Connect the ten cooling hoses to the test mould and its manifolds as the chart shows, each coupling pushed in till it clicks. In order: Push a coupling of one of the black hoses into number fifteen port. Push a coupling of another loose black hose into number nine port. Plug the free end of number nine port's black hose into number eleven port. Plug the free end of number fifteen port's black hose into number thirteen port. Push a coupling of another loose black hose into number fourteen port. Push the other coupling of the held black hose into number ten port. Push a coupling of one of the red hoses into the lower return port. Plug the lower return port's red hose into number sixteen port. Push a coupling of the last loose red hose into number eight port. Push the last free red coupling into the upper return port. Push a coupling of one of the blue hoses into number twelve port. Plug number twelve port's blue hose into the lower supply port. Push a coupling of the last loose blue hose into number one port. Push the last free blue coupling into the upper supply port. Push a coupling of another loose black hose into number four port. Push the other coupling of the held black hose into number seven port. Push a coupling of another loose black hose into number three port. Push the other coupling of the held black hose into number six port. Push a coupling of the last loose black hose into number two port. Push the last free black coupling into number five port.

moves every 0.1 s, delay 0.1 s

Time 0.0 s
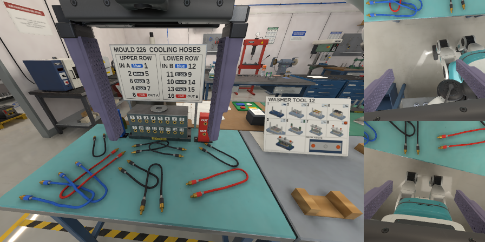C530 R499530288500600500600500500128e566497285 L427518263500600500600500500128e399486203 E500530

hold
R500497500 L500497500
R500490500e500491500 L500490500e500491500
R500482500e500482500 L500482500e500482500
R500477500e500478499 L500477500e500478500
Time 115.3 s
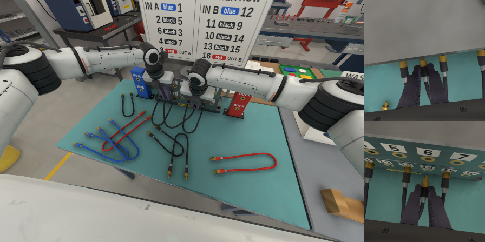C552 R523615362505592538596507472015e579545292 L486616378514596522596493472015e423538312 E510552

hold
L502499508
hold
hold
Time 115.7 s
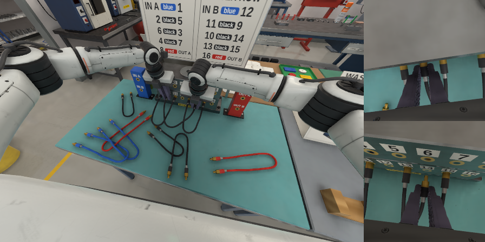C552 R523615362505592538596507472015e579545292 L486616379514596523596493472015e423538312 E510552

hold
L500500503
L499500499e494496499
L499500497
L498500496
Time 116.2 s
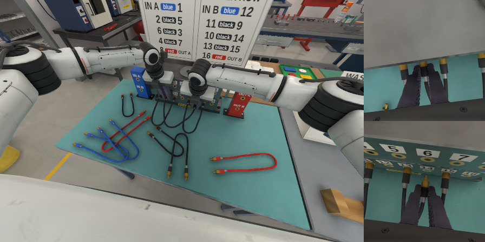C552 R523616362505592538596507471015e579545291 L485616378514596524596493472015e422538311 E510552

hold
hold
L498499495
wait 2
R500498500 L498499495
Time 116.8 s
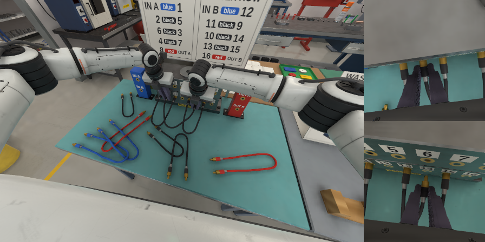C552 R523616362504593538596507472015e579545291 L485616378515596525596493471015e421538311 E510552

R501498502
R500498502
R500498502
hold
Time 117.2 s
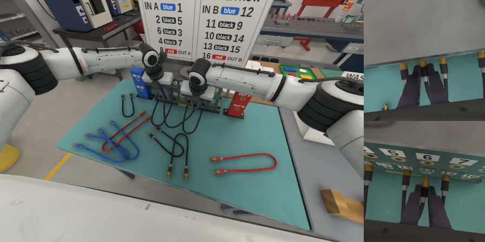C552 R523616363505593538596507472015e579545291 L486616378515596525596493471015e421538311 E510552

R501499501
R501499501
R500499501
R500499501
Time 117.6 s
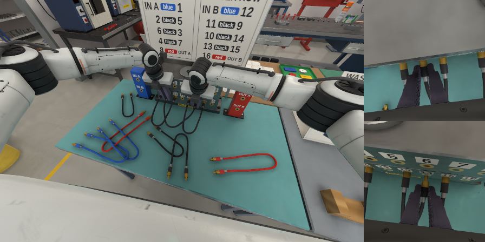C552 R523615364504593538596507472015e578545291 L485616378515596525596493471015e421538311 E510552

R500499502
R501499502
R500499501
R500499501
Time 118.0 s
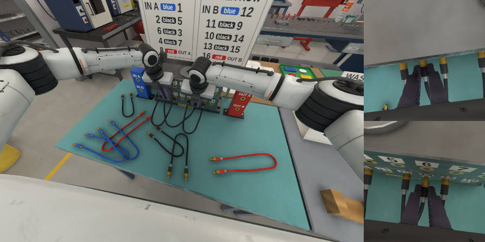C552 R523615365505593537596507471015e578545291 L485616378515596525596493471015e421538311 E510552

R500499502
R500499502
R500499502
R500499503
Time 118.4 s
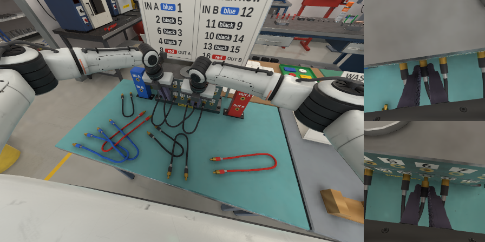C552 R524615365505593537596507471015e577545292 L485616378515596525596493471015e421538311 E510552

R501499504
R501499504
R501499504
R501499505
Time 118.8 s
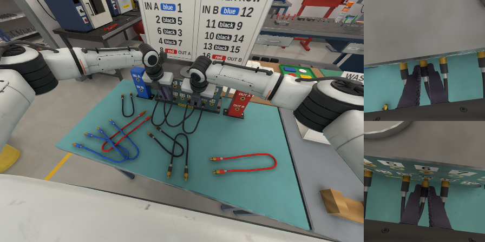C552 R524615366504593537596507471015e577545292 L485616378515596525596493471015e421538311 E510552

R501499505
R501499506
hold
R502499507
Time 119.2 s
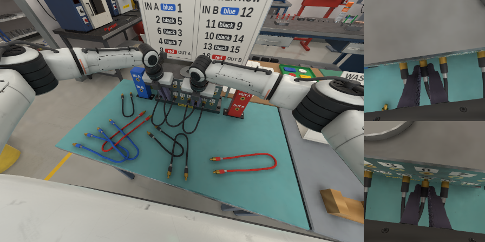C552 R524615366505593536596506471015e576545292 L485616378515596525596493471015e421538311 E510552

R502499508
R502499509
hold
R502500508
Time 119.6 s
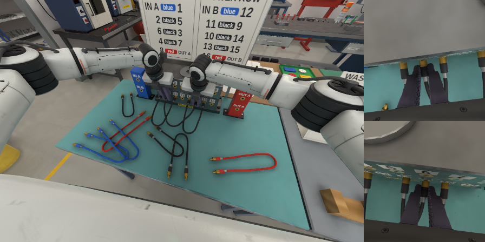C552 R524615367505593536596506471015e576546292 L485616378515596525596493471015e421538311 E510552

hold
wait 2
R500499502
R499499498
R498498496
